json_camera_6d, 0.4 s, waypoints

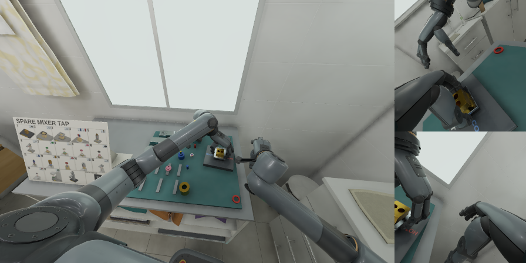R 258 103 605, 12 48 87, 34 -84 42, 96, tips 17 -13 122, 29 106 123, 6 107 125, -18 107 121. L 120 114 680, 0 73 69, -97 -18 19, 54, tips 17 -10 124, 27 -81 125, 6 -80 125, -14 -43 56. Base. Head 15 43. Camera 598, 0 -74 -68
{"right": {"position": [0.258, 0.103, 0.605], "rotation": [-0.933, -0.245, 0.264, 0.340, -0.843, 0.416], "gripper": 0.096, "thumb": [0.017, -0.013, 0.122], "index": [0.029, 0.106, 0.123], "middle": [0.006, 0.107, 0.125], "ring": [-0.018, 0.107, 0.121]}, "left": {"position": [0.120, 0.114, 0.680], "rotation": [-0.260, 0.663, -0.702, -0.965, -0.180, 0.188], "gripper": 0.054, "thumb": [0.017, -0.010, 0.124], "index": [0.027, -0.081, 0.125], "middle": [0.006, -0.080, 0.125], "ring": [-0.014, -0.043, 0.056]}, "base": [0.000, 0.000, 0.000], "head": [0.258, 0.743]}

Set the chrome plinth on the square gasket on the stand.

{"right": {"position": [0.259, 0.103, 0.605], "rotation": [-0.934, -0.240, 0.263, 0.335, -0.844, 0.419], "gripper": 0.096, "thumb": [0.017, -0.013, 0.122], "index": [0.029, 0.106, 0.124], "middle": [0.006, 0.107, 0.125], "ring": [-0.018, 0.107, 0.121]}, "left": {"position": [0.120, 0.118, 0.683], "rotation": [-0.252, 0.666, -0.702, -0.968, -0.169, 0.187], "gripper": 0.039, "thumb": [0.018, -0.030, 0.122], "index": [0.026, -0.071, 0.124], "middle": [0.006, -0.069, 0.123], "ring": [-0.013, -0.042, 0.056]}, "base": [0.000, 0.000, 0.000], "head": [0.258, 0.743]}
